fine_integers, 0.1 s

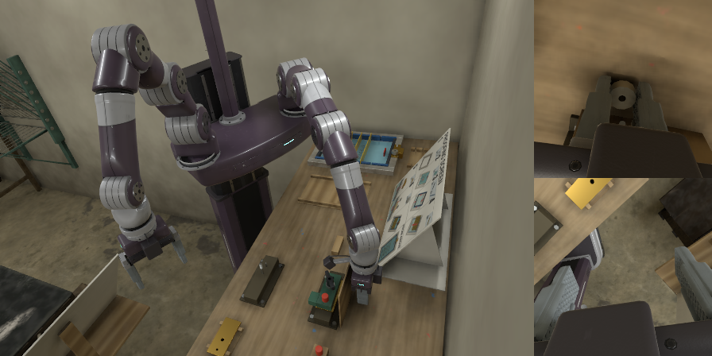R 322 -434 296, 0 0 -100, 0 -100 0, 94. L 527 -9 18, 1 0 -100, 57 -82 0, 24. Base. Camera 956 -471 904, -71 39 -59, 57 81 -15
32212,-43380,29637,-31406,0,26,9400,52748,-890,1768,-29969,-9339,-98,2393,0,0,0

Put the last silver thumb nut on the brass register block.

32230,-43377,29634,-31407,0,31,9400,52753,-975,2064,-29990,-9338,-104,44,1,12,0
